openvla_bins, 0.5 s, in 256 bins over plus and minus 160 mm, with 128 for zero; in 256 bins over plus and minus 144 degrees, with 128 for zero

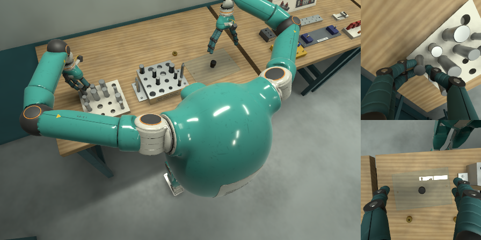R 211 -363 1009, 6 70 71, -91 34 -25, 126, tips 0 -75 146, 12 74 147, -12 74 147. L -462 -153 958, -8 44 89, 94 34 -9, 15, tips 0 16 145, 12 -17 146, -12 -16 146. Base. Camera 1771, 8 -44 -89

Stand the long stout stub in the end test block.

128 128 128 128 128 128 255 128 128 128 128 128 128 128 128 128 131 113 98 128 128 128 1 128 128 128 128 127 128 128 128 128 128 128 128
